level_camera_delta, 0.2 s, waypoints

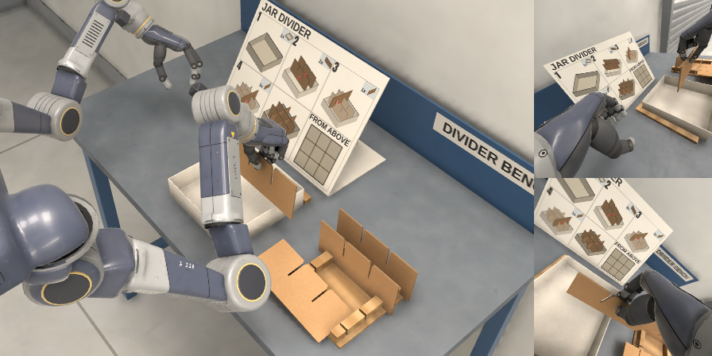R -8 908 930, -1 100 -2, 77 2 64, 0, tips 15 38 124, 24 52 126, 6 52 126, -10 42 57, -22 41 52. L -199 912 1203, 16 89 -42, -98 11 -14, 41, tips 15 -19 124, 21 -75 125, 4 -75 125, -12 -76 122, -27 -78 109. Base. Camera 1074, 0 72 70, 100 0 0

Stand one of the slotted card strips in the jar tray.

R480506551502500498501t500509497i499497499m500497498r500500500l501500501 L500500500501500500500t500500501i500500500m500499500r500500500l500500500 B501500500
